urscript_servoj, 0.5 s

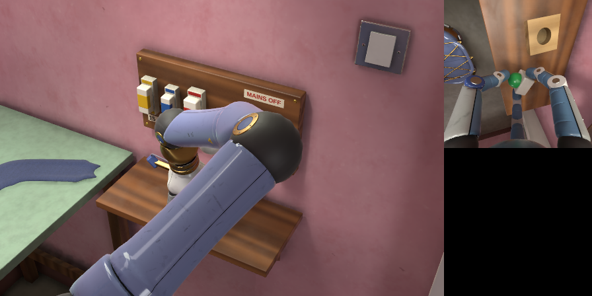R joints 34 60 67 109 101 -57 -74, 548 92 860, 22 -3 -97, 78 -60 20, 35, tips 0 -25 147, 24 10 149, -24 11 150. Torso joints 530. Camera -210 -335 1672, 72 35 -60, 43 -90 0
servoj([0.5983, 1.0386, 1.1656, 1.9003, 1.7548, -1.0002, -1.2927])
rq_move(192)
set_thumb([0.000, -0.025, 0.147])
set_index([0.024, 0.010, 0.149])
set_middle([-0.024, 0.011, 0.150])
set_torso([0.530])

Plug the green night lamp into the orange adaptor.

servoj([0.7703, 0.9343, 1.3077, 2.0290, 1.8553, -1.0104, -1.4784])
rq_move(219)
set_thumb([0.000, -0.023, 0.147])
set_index([0.011, 0.007, 0.146])
set_middle([-0.011, 0.007, 0.146])
